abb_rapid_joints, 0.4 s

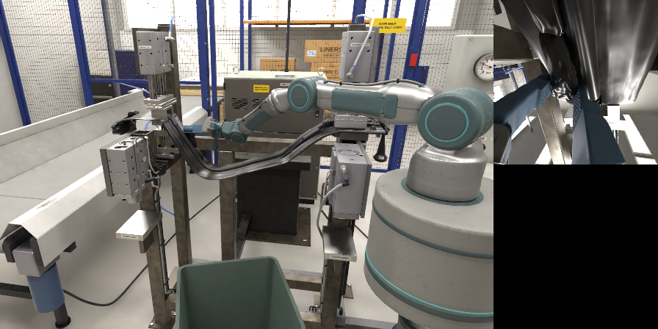R joints -7 84 41 -44 -39 60, 979 224 984, 84 53 -8, -45 78 43, 39. Torso joints 260. Camera -282 801 1351, 76 -54 -36, -58 -82 0
MoveAbsJ [-6.7,83.6,41.1,-43.6,-38.6,60.2], vmax, fine, tool0;
g_MoveTo 39.1;
Set_torso [259.7];

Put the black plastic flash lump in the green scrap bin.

MoveAbsJ [-5.8,81.8,44.4,-41.4,-38.6,57.4], vmax, fine, tool0;
g_MoveTo 29.7;
